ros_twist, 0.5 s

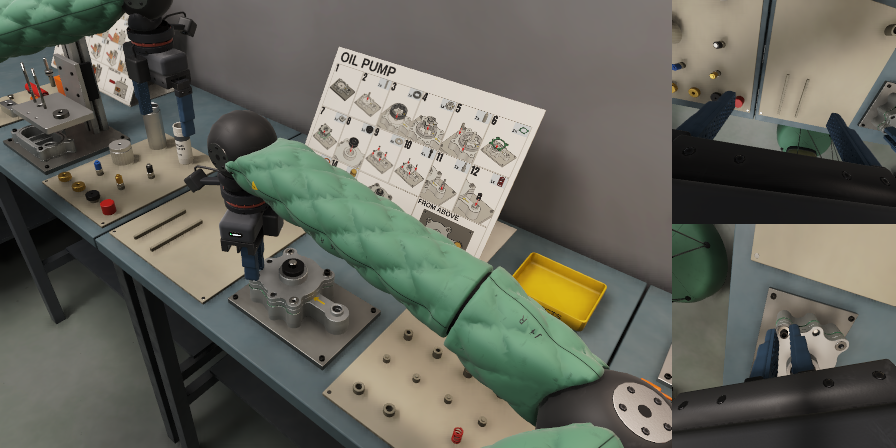R 627 76 856, 0 0 -100, 87 49 0, 14. L 699 361 983, -1 0 -100, 0 -100 0, 110. Base. Camera 251 -380 1388, 62 50 -61, 64 -77 3

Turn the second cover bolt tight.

right_twist: {linear: {x: 0.001, y: 0.000, z: -0.001}, angular: {x: 0.01, y: -0.01, z: 0.00}}
right_gripper: {position: 0.008}
left_twist: {linear: {x: 0.000, y: 0.000, z: 0.000}, angular: {x: 0.00, y: 0.00, z: 0.00}}
left_gripper: {position: 0.110}
cmd_vel: {linear: {x: 0.000, y: 0.000}, angular: {z: 0.000}}
